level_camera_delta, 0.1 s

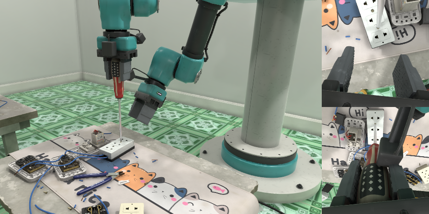R -116 144 700, 0 100 0, 92 0 -39, 35. L -63 280 736, -44 83 -34, -48 10 87, 56. Camera 660, 0 32 95, 100 -1 0

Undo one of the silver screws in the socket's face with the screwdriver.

R499495499500513500465 L500500500
